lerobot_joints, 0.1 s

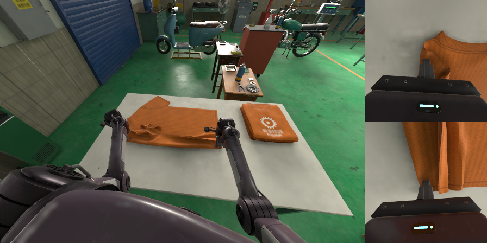R joints 29 -10 -18 61 -1 -91 -83, 570 -42 17, 1 0 -100, 97 24 1, 0. L joints 12 12 33 80 29 -97 40, 417 528 17, 0 0 -100, 97 23 0, 0. Torso joints 788. Base. Head 20 49. Camera 128 28 696, 62 23 -75, 34 -94 0
{"right_j1.pos": 28.5, "right_j2.pos": -9.8, "right_j3.pos": -17.7, "right_j4.pos": 61.3, "right_j5.pos": -0.7, "right_j6.pos": -90.8, "right_j7.pos": -82.8, "right_grip.pos": 0, "left_j1.pos": 11.8, "left_j2.pos": 12.0, "left_j3.pos": 32.9, "left_j4.pos": 79.7, "left_j5.pos": 29.5, "left_j6.pos": -97.0, "left_j7.pos": 39.6, "left_grip.pos": 0, "t1.pos": 788.2, "forward.pos": 0.0, "left.pos": 0.0, "turn_left.pos": 0.0, "pan.pos": 20.1, "tilt.pos": 48.8}

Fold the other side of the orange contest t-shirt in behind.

{"right_j1.pos": 25.3, "right_j2.pos": -8.8, "right_j3.pos": -18.3, "right_j4.pos": 65.9, "right_j5.pos": -0.9, "right_j6.pos": -92.4, "right_j7.pos": -82.5, "right_grip.pos": 0, "left_j1.pos": 11.4, "left_j2.pos": 11.7, "left_j3.pos": 33.2, "left_j4.pos": 80.1, "left_j5.pos": 29.5, "left_j6.pos": -96.9, "left_j7.pos": 39.4, "left_grip.pos": 0, "t1.pos": 788.0, "forward.pos": 0.0, "left.pos": 0.0, "turn_left.pos": 0.0, "pan.pos": 20.1, "tilt.pos": 48.8}
